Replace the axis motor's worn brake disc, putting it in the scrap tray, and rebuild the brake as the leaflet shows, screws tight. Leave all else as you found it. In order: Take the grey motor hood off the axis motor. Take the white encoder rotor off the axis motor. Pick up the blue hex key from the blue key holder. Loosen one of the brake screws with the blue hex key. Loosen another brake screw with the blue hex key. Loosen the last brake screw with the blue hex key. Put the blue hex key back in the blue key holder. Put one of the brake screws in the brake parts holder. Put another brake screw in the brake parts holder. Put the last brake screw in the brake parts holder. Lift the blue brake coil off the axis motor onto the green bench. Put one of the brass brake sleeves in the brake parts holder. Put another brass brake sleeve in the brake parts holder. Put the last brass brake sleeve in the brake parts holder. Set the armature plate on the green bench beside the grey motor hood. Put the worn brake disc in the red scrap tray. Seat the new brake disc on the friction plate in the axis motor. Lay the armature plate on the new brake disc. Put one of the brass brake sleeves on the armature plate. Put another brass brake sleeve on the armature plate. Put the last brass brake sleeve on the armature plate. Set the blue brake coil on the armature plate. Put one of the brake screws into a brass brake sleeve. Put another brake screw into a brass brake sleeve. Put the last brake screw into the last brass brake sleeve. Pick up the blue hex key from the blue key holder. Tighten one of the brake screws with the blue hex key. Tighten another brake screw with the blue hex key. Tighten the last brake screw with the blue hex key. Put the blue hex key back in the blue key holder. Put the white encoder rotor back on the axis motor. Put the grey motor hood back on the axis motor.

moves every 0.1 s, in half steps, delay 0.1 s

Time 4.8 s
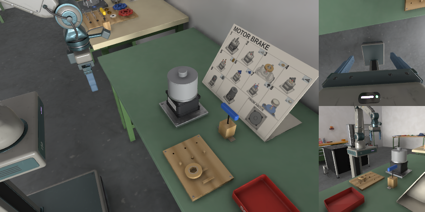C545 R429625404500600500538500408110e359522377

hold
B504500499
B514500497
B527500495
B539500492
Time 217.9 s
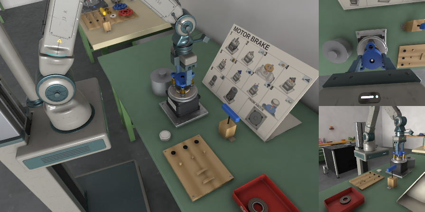C545 R510648427500600500546500411059e447532408

R500508500
R500508500
R498508500
R498508500
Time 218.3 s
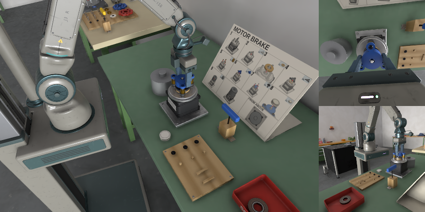C545 R510650427500600500546500411059e448533408

R500508500
R500508500
hold
hold
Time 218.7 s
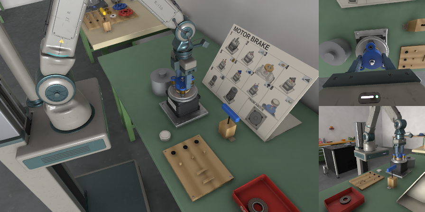C545 R510653427500600500546500411059e449534409

hold
R500500498500500500514
hold
hold
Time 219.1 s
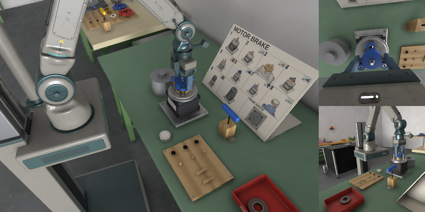C545 R510653427500600500546500411073e449534408

hold
R500498500
R500486500
R500472500
R500456500
R501446494
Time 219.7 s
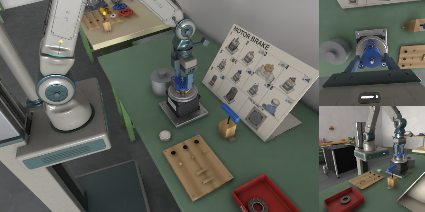C545 R510650427500600500546500411073e448533408

R503444478
R509456455
R515484429
R517512414500500500460
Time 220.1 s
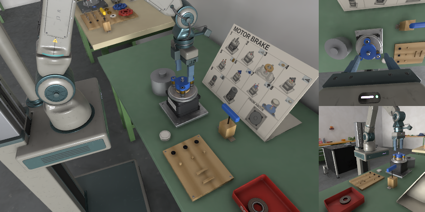C545 R511638422500600500546500411073e442529404

R518526406500500500460
R518536408500500500460
R514554419500500500487
R512570433
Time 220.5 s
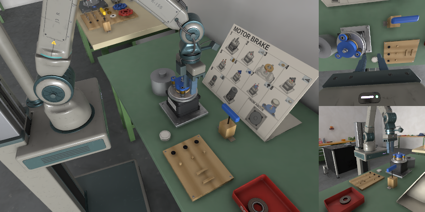C545 R515643402500600500546500411025e446531398

R511580443
R510586449
R507586451
R507582455
